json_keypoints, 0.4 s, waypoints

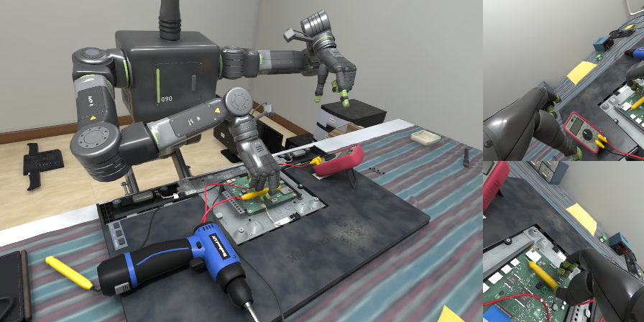R 507 49 58, 0 0 -100, 99 14 0, 22, tips 15 27 124, 24 64 126, 6 65 126, -10 42 58, -22 40 52. L 467 291 251, 25 -4 -97, -95 16 -26, 69, tips 15 12 123, 15 -101 125, 6 -43 74, -10 -40 66, -21 -39 60. Camera 915 -319 477, -69 50 -53, 55 83 8
{"right": {"points": [507.3, 49.4, 177.8, 486.3, 46.0, 57.9, 527.9, 51.8, 57.8], "thumb": [14.6, 27.4, 124.5], "index": [24.3, 64.2, 125.7], "middle": [5.9, 64.6, 125.6], "ring": [-9.9, 41.7, 58.2], "little": [-21.8, 40.4, 52.4]}, "left": {"points": [436.5, 296.1, 367.0, 424.5, 298.2, 239.6, 509.4, 283.6, 262.5], "thumb": [14.8, 12.0, 123.1], "index": [15.1, -100.8, 125.2], "middle": [6.2, -43.4, 74.1], "ring": [-9.9, -40.2, 66.0], "little": [-21.4, -39.1, 59.7]}}

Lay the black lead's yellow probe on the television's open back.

{"right": {"points": [506.9, 48.8, 200.4, 484.0, 44.9, 80.4, 529.6, 51.7, 80.4], "thumb": [14.6, 25.4, 124.5], "index": [24.1, 68.2, 125.7], "middle": [5.9, 67.7, 125.6], "ring": [-10.0, 39.3, 64.3], "little": [-20.7, 38.9, 58.4]}, "left": {"points": [436.6, 296.2, 366.9, 424.3, 298.4, 239.4, 509.8, 283.7, 262.5], "thumb": [14.9, 12.5, 122.5], "index": [15.1, -105.2, 123.2], "middle": [6.2, -43.0, 74.2], "ring": [-10.0, -40.3, 65.3], "little": [-21.2, -39.1, 59.8]}}
